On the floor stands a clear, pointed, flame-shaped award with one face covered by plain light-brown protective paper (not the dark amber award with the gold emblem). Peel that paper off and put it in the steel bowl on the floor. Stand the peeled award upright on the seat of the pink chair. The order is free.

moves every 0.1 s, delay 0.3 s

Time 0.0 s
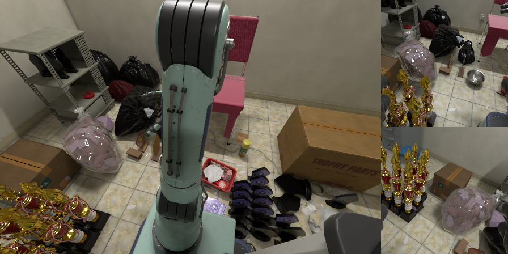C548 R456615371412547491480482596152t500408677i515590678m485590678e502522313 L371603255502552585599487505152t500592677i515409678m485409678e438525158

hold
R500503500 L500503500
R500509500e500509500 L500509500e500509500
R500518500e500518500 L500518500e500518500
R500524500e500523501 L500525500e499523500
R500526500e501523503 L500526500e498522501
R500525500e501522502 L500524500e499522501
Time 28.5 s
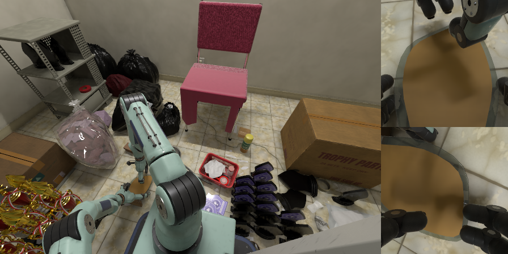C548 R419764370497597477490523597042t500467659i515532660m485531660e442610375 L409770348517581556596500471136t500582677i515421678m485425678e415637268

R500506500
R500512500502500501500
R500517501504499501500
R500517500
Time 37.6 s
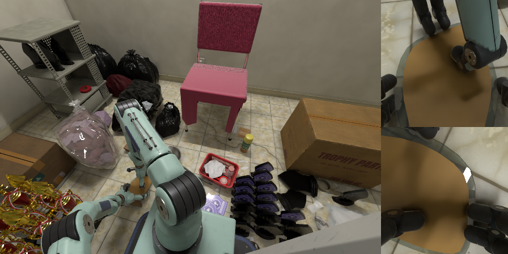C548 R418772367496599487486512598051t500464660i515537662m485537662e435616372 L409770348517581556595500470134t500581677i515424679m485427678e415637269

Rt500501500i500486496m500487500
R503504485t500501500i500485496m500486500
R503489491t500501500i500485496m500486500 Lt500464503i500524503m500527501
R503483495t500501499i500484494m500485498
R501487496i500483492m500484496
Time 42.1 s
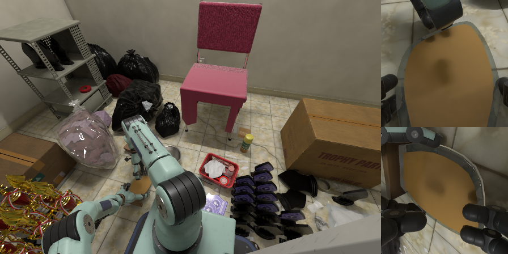C548 R417762369521575438507562578035t500472662i515527662m485531660e436638372 L409770349516581557596502470133t500583676i515425678m485430678e415637268

Ri500505504
Rt500500501i500506504
Rt500500501i500506504
Ri500506504
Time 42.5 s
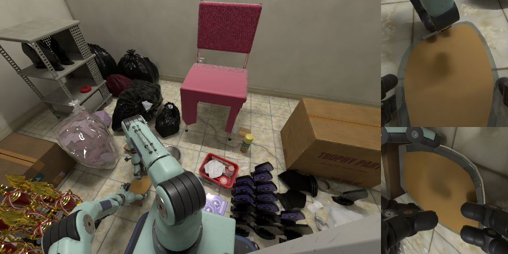C548 R417762369521575438507562578028t500481663i515532668m485531660e436638372 L409770349516581557596502470133t500583676i515425678m485430678e415637268

Rt500500501i500506503
Ri500506503
Ri500506503
Ri500505503
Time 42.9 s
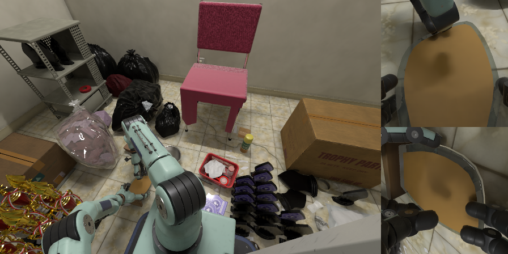C548 R417762369521575438507562578032t500481664i515540673m485531660e436638372 L409770349516581557596502470133t500583676i515425678m485430678e415637268

Ri500506503
Rt500518497i500498503
Ri500492504
Rt500518496i500492503
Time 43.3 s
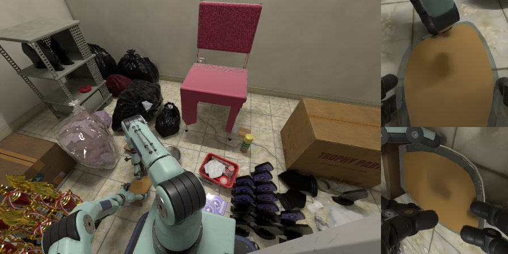C548 R417762369521575438507562578034t500481665i515544676m485531660e436638372 L409770349516581557596502470133t500583676i515425678m485429678e415637268

Rt500511498i500492503
Rt500507499i500491502
Ri500490501
hold
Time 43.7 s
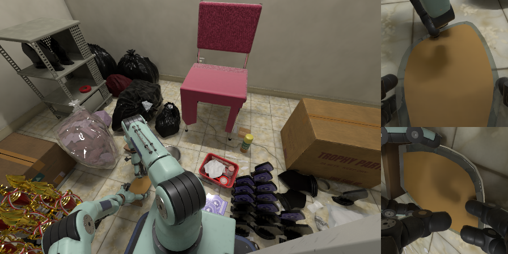C548 R417762369521575438507562578011t500500661i515536680m485531660e436638372 L409770349516581557596502470133t500583676i515425678m485430678e415637268

hold
hold
Rt500499501
Rt500499502
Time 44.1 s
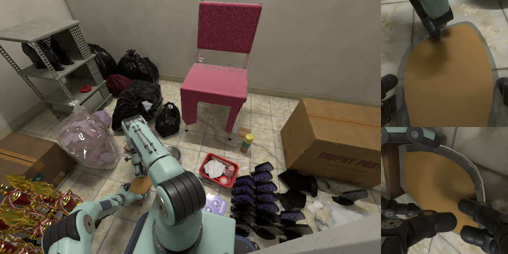C548 R417762369521575438507562578002t500504661i515527681m485531660e436638372 L409770349516581557596502471133t500583676i515425678m485430678e415637268

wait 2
Rt500503499i500482496m500492504
Ri500480494
Rt500502499i500480493m500492503
Rt500500501i500485493m500492503
Ri500486493m500492503
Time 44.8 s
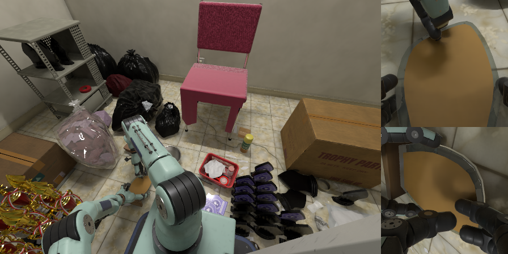C548 R417762369521575438507562578000t500505662i515515678m485527663e436638372 L409770349516581557596502471133t500583676i515425678m485430678e415637268

Rt500500502i500487493m500492503
Rt500500502m500491502
Ri500489493m500491502
Rt500500502m500491502
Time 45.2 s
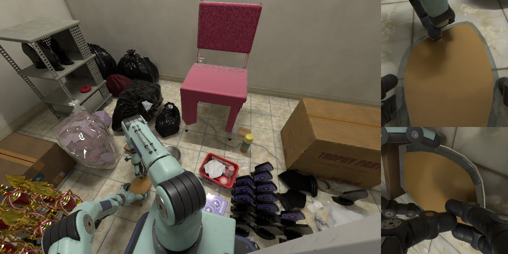C548 R417762369521575438507562578000t500504663i515509676m485518667e436638372 L409770349516581557596502471133t500583676i515425678m485430678e415637268

Rt500498504m500491502
Rt500496505m500491501
Rm500491501
Ri500491495m500489500
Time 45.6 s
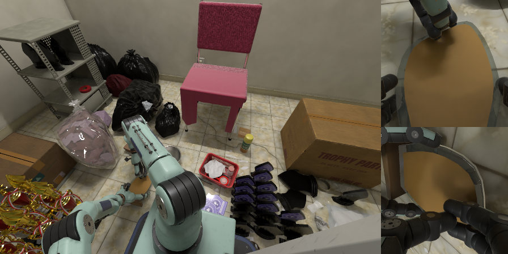C548 R417762369521575438507562578000t500504665i515507674m485513672e436638372 L409770349516581557596502471133t500583676i515425678m485430678e415637268

R500501500501500501500t500463507i500534500m500517490
R500501500503499501500t500456500i500533494m500524486
R501501501505499503500t500464493i500527489
R502501501507499505500t500488487i500506487m500511494
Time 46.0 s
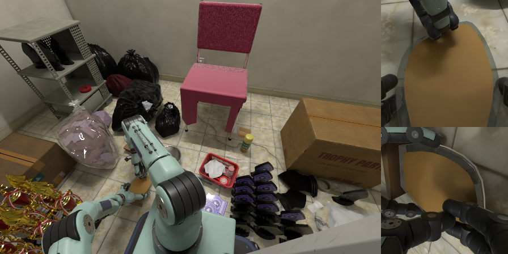C548 R417763369520576438507562578000t500499668i515509674m485511673e436638372 L409770349516581557596502470133t500583676i515425678m485430678e415637268

R503503501510498507500t500502493i500505501m500501497
R502504501513497508500t500506503i500501507m500494497
R502503501514497509500t500494505i500500497m500501500
R503503501515497509500t500495499i500498493m500502501
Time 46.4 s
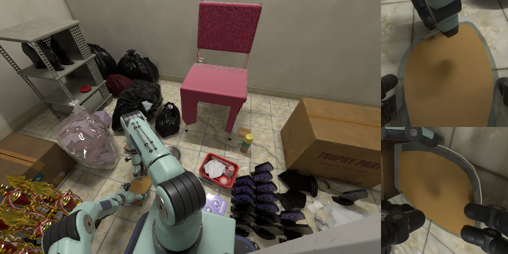C548 R417764370516584448500552585044t500467661i515536666m485531660e436630373 L409770349516581557596502470133t500583676i515425678m485430678e415637268

R503503501515498509500t500499494
R502504501515498509500t500504494i500498497
R502506501513497509500t500506497i500497500m500496499
R502509500511497507500t500499499i500500499m500499500
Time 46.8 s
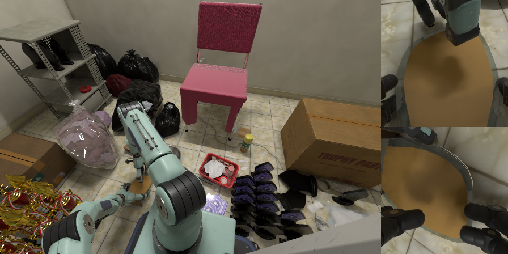C548 R418765370507593465492535593047t500463661i515534661m485531660e437617374 L409770349516581557596502470133t500583676i515425678m485429678e415637268

R502511500508499505500t500502500i500498499
R500511499505499503500t500499500i500499499m500502500
R500510499503500502500
R500508500m500501500
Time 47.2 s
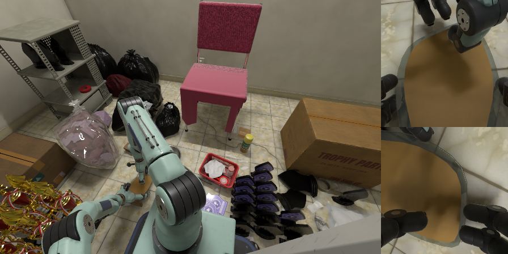C548 R419769371498598480486519597042t500467658i515533660m485530660e438614374 L409770349516581557596502470133t500583676i515425678m485429678e415637268

R501506500500500500500
hold
hold
hold
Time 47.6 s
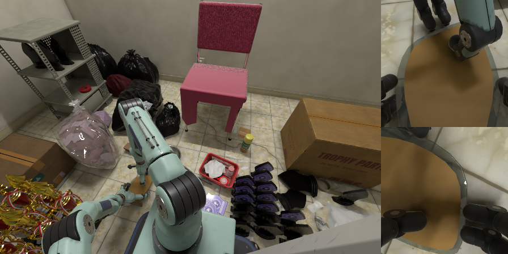C548 R419772371497598483485517598042t500467658i515532660m485531660e438617374 L409770349516581557596502470133t500583676i515425678m485429678e415637268

R500505499
R499511498
R499514498
R500516496m500502502
R500515493i500503503m500503503
